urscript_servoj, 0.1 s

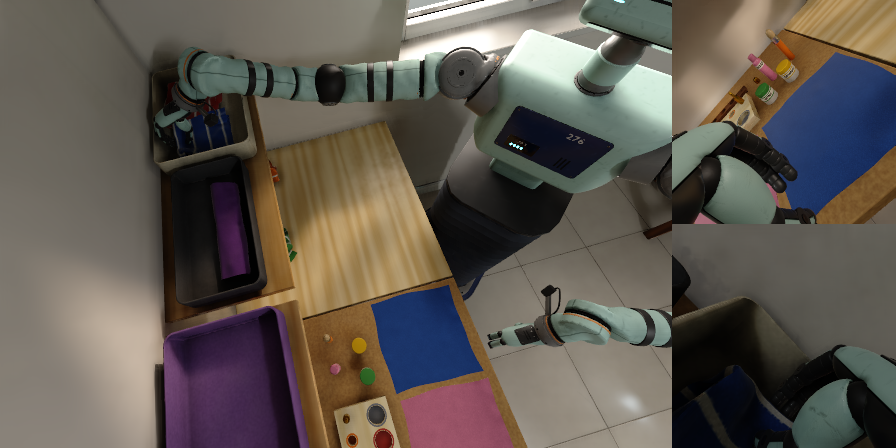R joints 52 69 9 51 58 -87 36, 531 -713 393, 16 -14 -98, 74 -64 21, 21, tips 13 22 104, 17 56 105, 3 56 106. L joints 35 60 -48 121 64 -66 46, 425 171 122, 0 0 -100, -80 59 0, 25, tips 13 -20 104, 18 -58 105, 3 -58 105. Torso joints 299. Base. Camera 669 -96 955, -28 -28 -92, -59 81 -7
servoj([0.9040, 1.2056, 0.1494, 0.8931, 1.0145, -1.5100, 0.6213]) # right
rq_move(189) # right
set_thumb([0.013, 0.022, 0.104]) # right
set_index([0.017, 0.056, 0.105]) # right
set_middle([0.003, 0.056, 0.106]) # right
servoj([0.6143, 1.0468, -0.8298, 2.1109, 1.1098, -1.1580, 0.8078]) # left
rq_move(175) # left
set_thumb([0.013, -0.020, 0.104]) # left
set_index([0.018, -0.058, 0.105]) # left
set_middle([0.003, -0.058, 0.105]) # left
set_torso([0.299])
set_base([0.000, 0.000, 0.0000])

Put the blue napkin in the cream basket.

servoj([0.9134, 1.2077, 0.1477, 0.8887, 1.0157, -1.5162, 0.6197]) # right
set_thumb([0.013, 0.023, 0.104]) # right
set_middle([0.004, 0.056, 0.105]) # right
rq_move(174) # left
set_thumb([0.013, -0.021, 0.105]) # left
set_index([0.017, -0.058, 0.106]) # left
set_base([0.000, 0.000, 0.0003])
